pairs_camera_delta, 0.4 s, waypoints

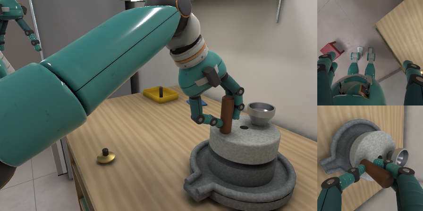R 134 22 449, 51 70 50, 78 -62 8, 16, tips 0 -17 144, 12 14 146, -12 17 147. L -480 -200 746, 2 93 38, 99 4 -15, 126, tips 0 75 145, 12 -74 147, -12 -74 147. Base. Camera 357, -2 -93 -38

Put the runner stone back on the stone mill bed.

R: position x=-1 y=+8 z=+4 rotation rx=+0.8 ry=+0.4 rz=-1.2 grip=-15 thumb thumb_x=+0 thumb_y=+27 thumb_z=-14 index index_x=+0 index_y=-20 index_z=-10 middle middle_x=+0 middle_y=-22 middle_z=-10 | L: position x=-2 y=+0 z=+0 rotation rx=+0.0 ry=+0.0 rz=-0.1 | base forward=+0 left=+0 turn_left=+0.0
